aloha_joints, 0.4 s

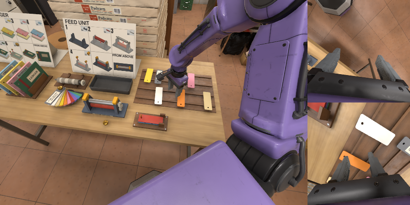R joints 148 15 -5 114 -6 -40 95, 452 -323 79, -1 0 -100, 99 11 -1, 49. L joints 170 -10 -36 119 36 -70 -24, 371 416 253, 0 0 -100, 0 100 0, 94. Torso joints 717. Base. Head -27 56. Camera 113 -32 616, 50 -25 -83, -45 -89 0
[2.962, -0.171, -0.631, 2.075, 0.621, -1.220, -0.422, 1.00, 2.586, 0.256, -0.094, 1.984, -0.112, -0.694, 1.661, 0.52, 0.717, 0.000, 0.000, 0.000, -0.471, 0.979]

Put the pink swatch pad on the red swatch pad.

[2.960, -0.171, -0.631, 2.076, 0.621, -1.217, -0.423, 1.00, 2.543, 0.471, -0.111, 1.812, -0.275, -0.826, 1.341, 0.52, 0.717, 0.000, 0.000, 0.000, -0.471, 0.979]
